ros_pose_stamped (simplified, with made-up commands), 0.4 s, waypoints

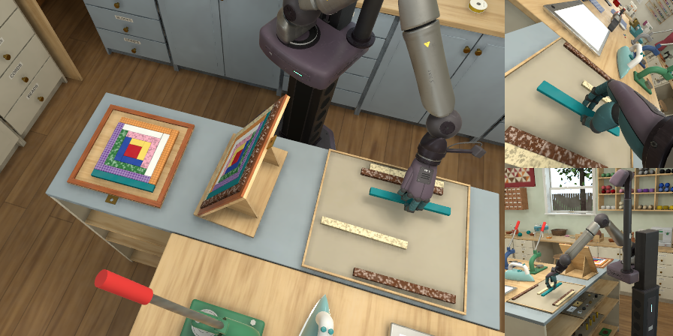R 234 578 956, 0 0 -100, 89 46 0, 17, tips 15 31 124, 24 62 125, 6 63 125, -10 42 56, -22 42 51. Base. Camera 819 525 1894, -33 -31 -89, -70 72 1
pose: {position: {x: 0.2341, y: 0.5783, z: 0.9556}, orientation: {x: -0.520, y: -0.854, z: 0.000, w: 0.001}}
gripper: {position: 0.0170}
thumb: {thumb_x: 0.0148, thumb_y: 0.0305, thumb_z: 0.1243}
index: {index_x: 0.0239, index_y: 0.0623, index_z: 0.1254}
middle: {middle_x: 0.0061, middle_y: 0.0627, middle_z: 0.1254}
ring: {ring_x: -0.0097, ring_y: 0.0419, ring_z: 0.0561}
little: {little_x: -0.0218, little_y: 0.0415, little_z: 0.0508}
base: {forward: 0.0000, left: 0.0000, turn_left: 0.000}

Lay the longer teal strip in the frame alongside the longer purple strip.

pose: {position: {x: 0.2924, y: 0.4958, z: 1.0604}, orientation: {x: -0.601, y: -0.799, z: 0.009, w: 0.009}}
gripper: {position: 0.0021}
thumb: {thumb_x: 0.0158, thumb_y: 0.0436, thumb_z: 0.1212}
index: {index_x: 0.0229, index_y: 0.0564, index_z: 0.1239}
middle: {middle_x: 0.0056, middle_y: 0.0570, middle_z: 0.1234}
ring: {ring_x: -0.0098, ring_y: 0.0421, ring_z: 0.0559}
little: {little_x: -0.0215, little_y: 0.0415, little_z: 0.0507}
base: {forward: 0.0000, left: 0.0003, turn_left: 0.000}
